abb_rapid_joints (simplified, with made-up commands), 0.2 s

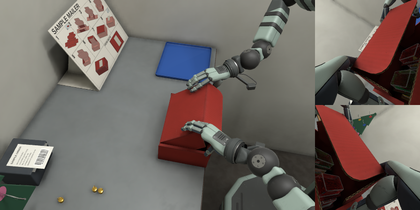R joints 68 57 59 118 -36 26 -124, 482 -119 888, 52 26 -81, 64 50 58, 81, tips 12 -10 103, 18 89 104, 3 90 106, -11 90 102. L joints 37 55 97 122 -25 32 -138, 471 89 890, 53 -22 -82, -66 49 -56, 81, tips 13 10 103, 18 -94 102, 3 -90 106, -11 -91 102. Torso joints 772. Base. Camera 508 538 1504, 13 -67 -73, -98 -21 2
T_ROB_R: MoveAbsJ [67.7,57.2,59.3,118.3,-36.3,25.5,-124.0], v10, fine, tool0;
T_ROB_R: g_MoveTo 80.6;
T_ROB_R: Set_thumb [12.4,-9.6,103.4];
T_ROB_R: Set_index [17.5,88.7,104.3];
T_ROB_R: Set_middle [3.4,89.5,105.7];
T_ROB_R: Set_ring [-10.6,89.7,102.3];
T_ROB_L: MoveAbsJ [36.7,54.8,97.1,122.1,-25.0,32.0,-138.3], v10, fine, tool0;
T_ROB_L: g_MoveTo 80.6;
T_ROB_L: Set_thumb [12.8,10.4,103.3];
T_ROB_L: Set_index [17.9,-93.6,102.1];
T_ROB_L: Set_middle [3.4,-89.5,105.6];
T_ROB_L: Set_ring [-11.0,-90.6,102.3];
Set_torso [772.3];
Set_base [0.0,0.0,0.0];

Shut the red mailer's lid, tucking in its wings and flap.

T_ROB_R: MoveAbsJ [69.7,59.1,59.3,120.9,-34.7,26.3,-123.6], v80, fine, tool0;
T_ROB_R: Set_thumb [12.4,-10.3,103.8];
T_ROB_R: Set_index [17.6,90.2,103.7];
T_ROB_R: Set_middle [3.4,90.0,105.6];
T_ROB_R: Set_ring [-10.5,89.4,102.2];
T_ROB_L: MoveAbsJ [36.6,54.7,97.1,122.1,-25.2,32.0,-138.5], v10, fine, tool0;
T_ROB_L: Set_thumb [12.4,10.4,103.7];
T_ROB_L: Set_index [17.9,-90.6,103.1];
T_ROB_L: Set_middle [3.5,-89.8,105.5];
T_ROB_L: Set_ring [-11.0,-90.6,102.4];
Set_base [-0.1,0.0,0.0];
